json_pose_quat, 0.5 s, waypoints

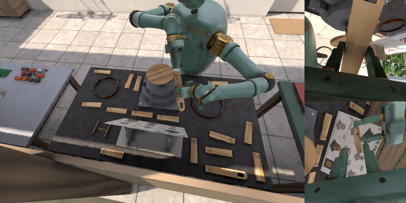R 398 211 372, 31 62 -72, -1 76 65, 30. L 435 296 293, 1 -76 -65, 95 -19 23, 40. Base. Camera 797 626 943, -26 -46 -85, -82 57 -6
{"right": {"position": [0.398, 0.211, 0.372], "rotation": [0.148, 0.047, 0.926, 0.344], "gripper": 0.030}, "left": {"position": [0.435, 0.296, 0.293], "rotation": [0.339, 0.732, 0.539, -0.242], "gripper": 0.040}, "base": [0.000, 0.000, 0.000]}

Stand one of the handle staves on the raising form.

{"right": {"position": [0.400, 0.211, 0.372]}, "left": {"position": [0.437, 0.296, 0.292], "gripper": 0.029}, "base": [-0.009, 0.019, -0.051]}
